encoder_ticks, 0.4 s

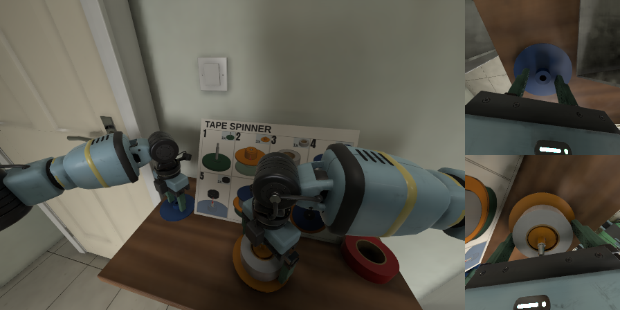R joints 132 15 -93 104 -83 87 -48, 448 -2 47, 0 0 -100, -69 -73 0, 110. L joints 121 50 -85 96 88 -93 23, 555 286 20, 0 0 -100, -40 -92 0, 52. Torso joints 289. Base. Head 13 30. Camera 238 21 415, 84 20 -50, 23 -97 0
3550,2217,990,3228,1101,3040,1501,110,3425,2613,1086,3141,3050,987,2308,52,289,0,0,2048,2198,2387

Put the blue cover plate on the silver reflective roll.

3588,2224,1008,3221,1144,3061,1489,110,3424,2612,1086,3141,3049,988,2308,20,289,0,0,2048,2198,2387
